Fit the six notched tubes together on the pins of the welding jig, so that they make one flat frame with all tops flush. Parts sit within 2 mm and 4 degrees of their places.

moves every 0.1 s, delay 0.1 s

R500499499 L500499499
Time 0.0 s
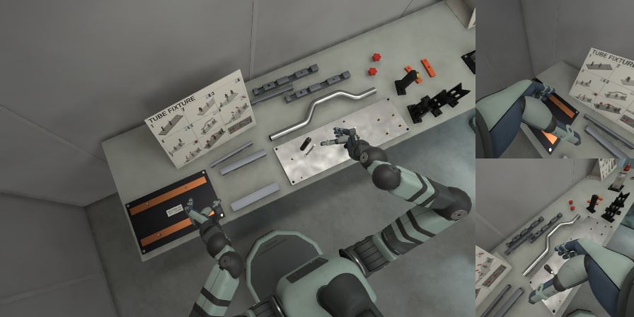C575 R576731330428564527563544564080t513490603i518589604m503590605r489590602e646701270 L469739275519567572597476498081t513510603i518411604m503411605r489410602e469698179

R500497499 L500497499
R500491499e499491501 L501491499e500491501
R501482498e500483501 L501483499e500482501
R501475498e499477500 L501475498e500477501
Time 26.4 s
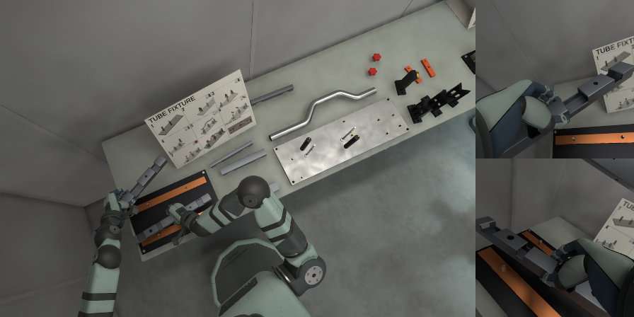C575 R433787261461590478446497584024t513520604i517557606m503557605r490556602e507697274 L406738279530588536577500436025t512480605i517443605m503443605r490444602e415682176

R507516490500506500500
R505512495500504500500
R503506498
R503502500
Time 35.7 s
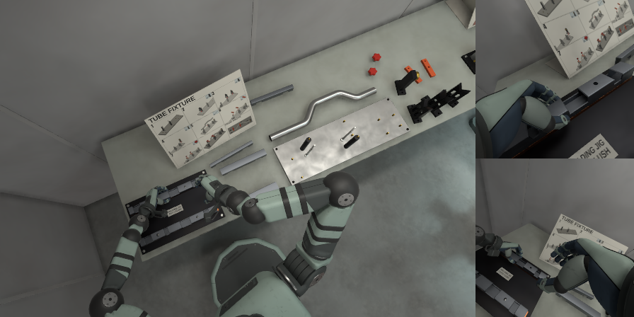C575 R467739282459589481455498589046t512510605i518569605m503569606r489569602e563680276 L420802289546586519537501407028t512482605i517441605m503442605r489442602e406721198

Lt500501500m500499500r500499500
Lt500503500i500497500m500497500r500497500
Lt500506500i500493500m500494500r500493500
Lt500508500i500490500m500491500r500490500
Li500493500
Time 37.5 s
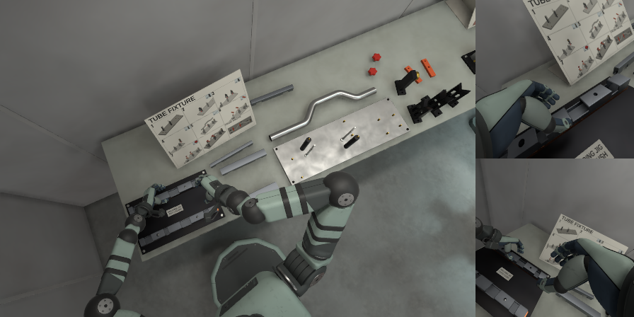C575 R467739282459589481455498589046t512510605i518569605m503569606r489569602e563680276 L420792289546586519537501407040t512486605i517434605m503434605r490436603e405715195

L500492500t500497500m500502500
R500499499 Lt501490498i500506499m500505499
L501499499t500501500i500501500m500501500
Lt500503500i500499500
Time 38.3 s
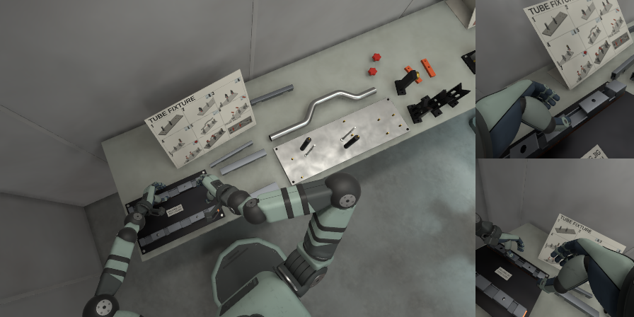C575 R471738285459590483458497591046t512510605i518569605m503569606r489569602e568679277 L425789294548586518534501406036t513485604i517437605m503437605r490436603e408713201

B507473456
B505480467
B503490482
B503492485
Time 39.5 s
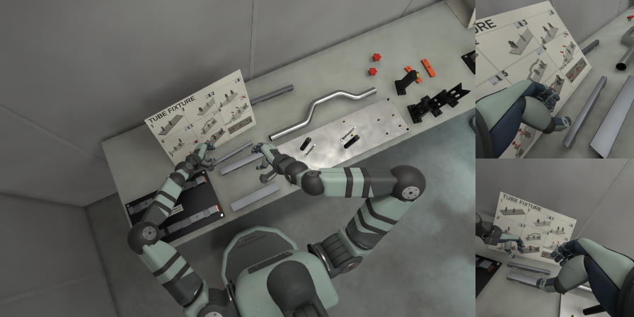C575 R514738311456590495483497598046t512510605i518569605m503569606r489569602e605679279 L472789332551586506508501400036t513485604i517437605m503437605r490436603e431713248

B513476456
B510482467
B506490483
B506492484
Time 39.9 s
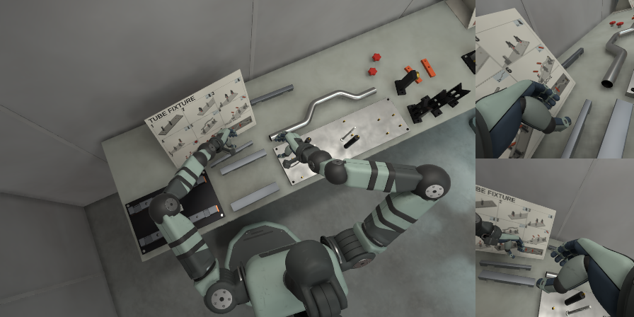C575 R536740324454589498493499600046t512510605i518569605m503569606r489569602e619680279 L495791348549587499498500400036t513485604i517437605m503437605r490436603e443713265

B511486471
B515480458
B516479457
B512485469
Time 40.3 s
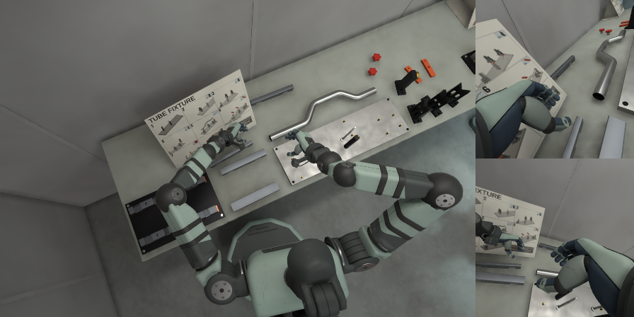C575 R549739329455589503503498600046t512510605i518569605m503569606r489569602e632680277 L512790357550586495488501401036t513485604i517437605m503437605r490436603e455714282

B507492483
B507492483
B513487470
B518482458
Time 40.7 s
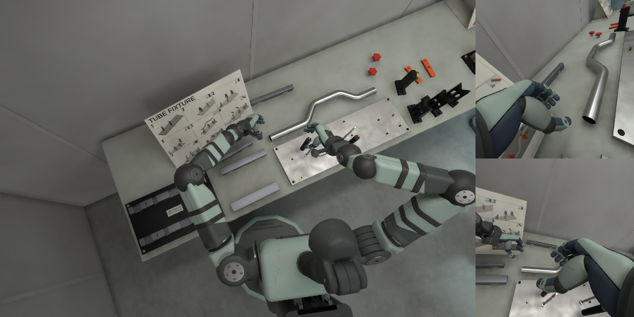C575 R559738331456590507509497600046t512510605i518569605m503569606r489569602e639679276 L524789362550586492482502402036t513485604i517437605m503437605r490436603e462713292

B518482457
B512487471
B507493485
R491494489501500499500 B509493482
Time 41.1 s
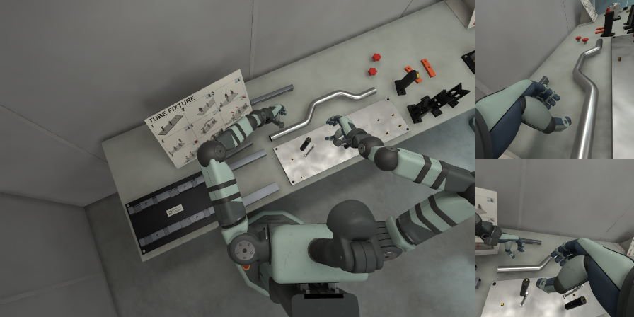C575 R580740340455589510519499598046t512510605i518569605m503569606r489569602e650680274 L547791373548587486473500404036t513485604i517437605m503437605r490436603e475713306

B516488468
B521484459
B520485461
B513490476
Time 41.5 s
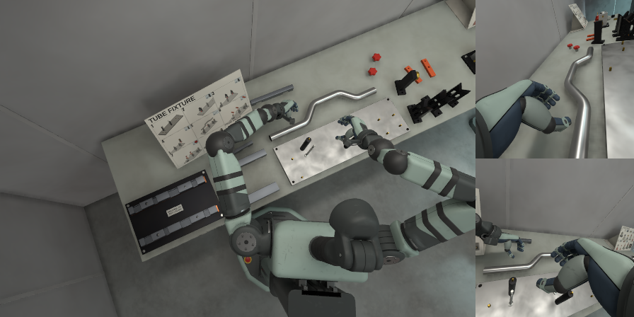C575 R594739343457589514529498596046t512510605i518569605m503569606r489569602e660680272 L566790380547586482463501407036t513485604i517437605m503437605r490436603e490714321

hold
hold
hold
hold
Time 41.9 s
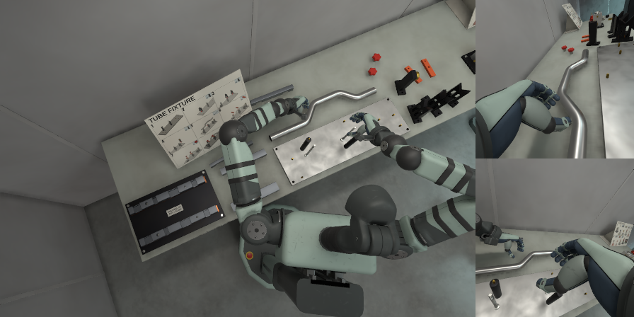C575 R596738341458589516530497595046t512510605i518569605m503569606r489569602e661679271 L568789379547586482462501408036t513485604i517437605m503437605r490436603e491713323

hold
hold
hold
hold
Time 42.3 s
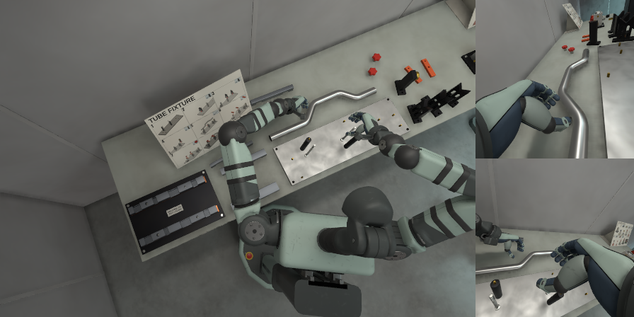C575 R598739344457589515530499595046t512510605i518569605m503569606r489569602e661680271 L570790381546586481462500408036t513485604i517437605m503437605r490436603e492714323

hold
hold
L495500504500497500500
L490500510500493500500
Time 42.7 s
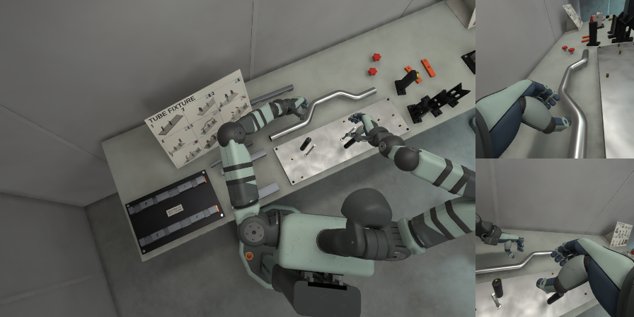C575 R597739343458589515530498595046t512510605i518569605m503569606r489569602e661679271 L568790381547586482463501407036t513485604i517437605m503437605r490436603e492713323

L481500517500488501500
L473499522500484501500
L469499524500482501500
L469499526501482501500
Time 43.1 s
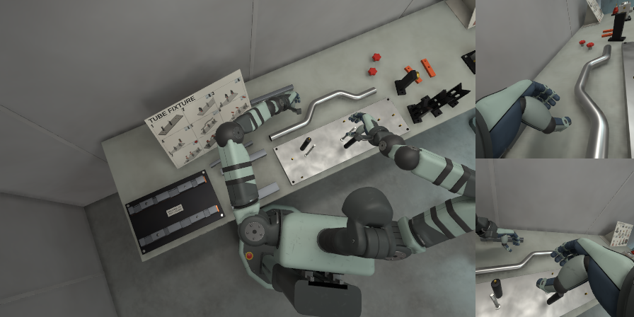C575 R597739343458589515530498595046t512510605i518569605m503569606r489569602e661679271 L558790390549587492484500401036t513485604i517437605m503437605r490436603e489713322

L470500526501482501500
L470501527500481501500
L471502526500481501500
L471504525500481501500
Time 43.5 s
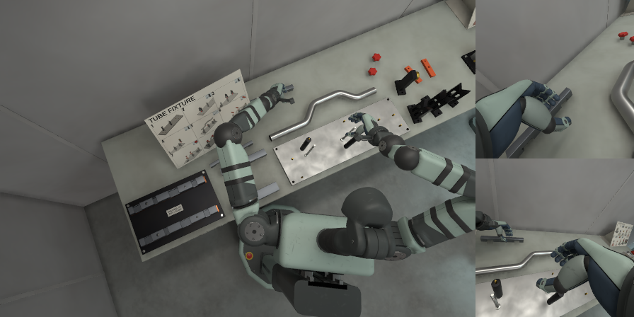C575 R597739343458589515530498595046t512510605i518569605m503569606r489569602e661679271 L545790402548587505511500401036t513485604i517437605m503437605r490436603e489715323

L474509522500483501500
L478513519500484501500
L486513511500488501500
L494511504501493501500
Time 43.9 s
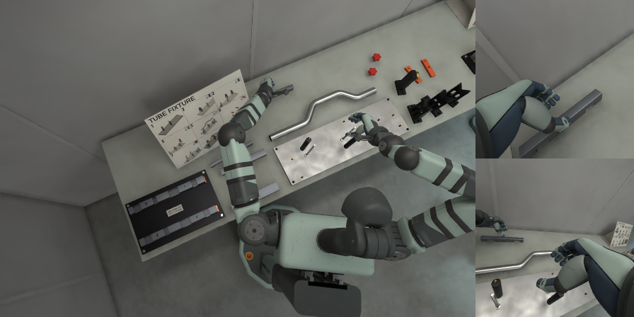C575 R597739343458589515530498595046t512510605i518569605m503569606r489569602e661679271 L536795411545588515532500405036t513485604i517437605m503437605r490436603e493719325

L498506500501497500500
hold
hold
hold
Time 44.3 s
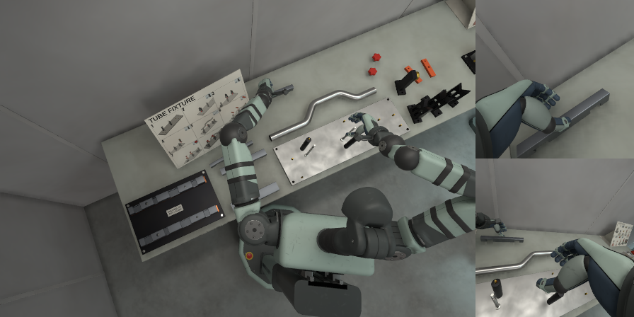C575 R597739343458589515530498595046t512510605i518569605m503569606r489569602e661679271 L536797411545588517535500406036t513485604i517437605m503437605r490436603e493720325

hold
hold
hold
L501499499
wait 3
L500506498
